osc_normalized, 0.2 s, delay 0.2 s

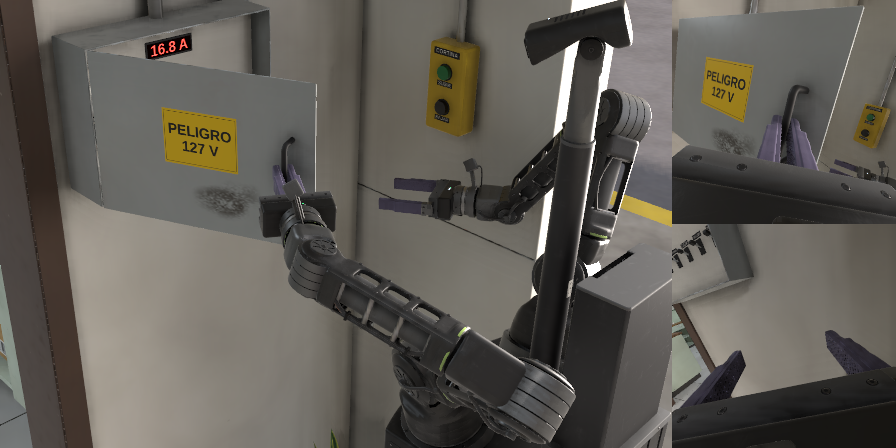R 521 -212 1084, 90 44 -7, 44 -90 -4, 110. L 329 280 1349, 84 -53 10, -53 -85 0, 10. Camera -681 1180 1974, 62 -63 -47, -70 -71 2

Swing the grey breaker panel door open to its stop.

[0.000, 0.000, 0.000, 0.000, 0.000, 0.000, -1.00, -0.043, 0.289, 0.000, -0.007, -0.018, 0.001, 1.00]
